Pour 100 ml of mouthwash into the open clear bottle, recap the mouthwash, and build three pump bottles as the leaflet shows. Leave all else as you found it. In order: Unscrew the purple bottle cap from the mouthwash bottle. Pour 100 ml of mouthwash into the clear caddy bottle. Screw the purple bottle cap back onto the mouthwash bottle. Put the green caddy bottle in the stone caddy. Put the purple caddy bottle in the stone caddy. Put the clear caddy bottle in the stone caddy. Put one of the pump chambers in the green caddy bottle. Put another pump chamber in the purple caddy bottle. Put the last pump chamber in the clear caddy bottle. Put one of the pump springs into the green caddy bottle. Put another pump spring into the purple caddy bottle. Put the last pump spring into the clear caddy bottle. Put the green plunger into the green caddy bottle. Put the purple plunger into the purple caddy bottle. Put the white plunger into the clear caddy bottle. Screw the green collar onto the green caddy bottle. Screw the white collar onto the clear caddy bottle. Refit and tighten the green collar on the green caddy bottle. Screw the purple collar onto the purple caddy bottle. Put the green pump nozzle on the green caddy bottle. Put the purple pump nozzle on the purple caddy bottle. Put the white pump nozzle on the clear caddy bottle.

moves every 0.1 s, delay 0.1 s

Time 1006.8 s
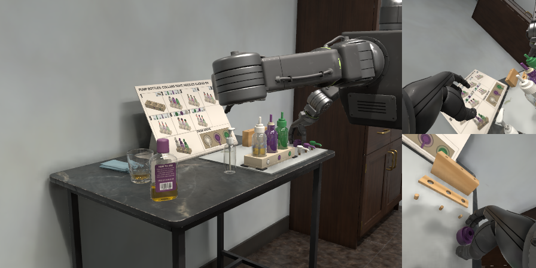C512 R595592657500600500452500588047t512510604i520570605m505569605r492534555l482533550e670506645 L520542570492577564509564424025t506479604i517421605m505463553r491464547l482465542e519514451

hold
hold
hold
hold
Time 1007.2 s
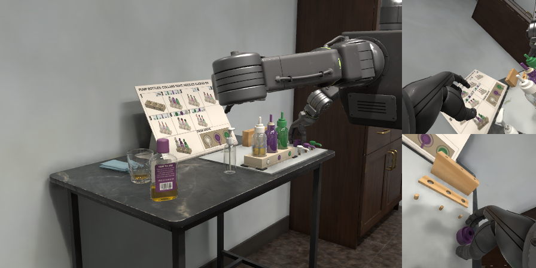C512 R595592657500600500452500588047t512510604i520570605m505569605r492534555l482533550e670506645 L520542570492577564509564424025t506479604i517421605m505463553r491464547l482465542e519514451

hold
hold
hold
hold
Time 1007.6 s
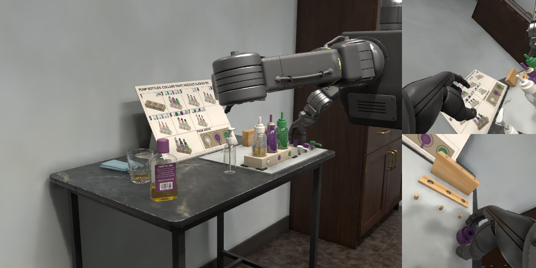C512 R595592657500600500452500588047t512510604i520570605m505569605r492534555l482533550e670506645 L520542570492577564509564424025t506479604i517421605m505463553r491464547l482465542e519514451

hold
Rt500506500i500494500m500495500
Ri500489500m500490500
Ri500495500m500495500
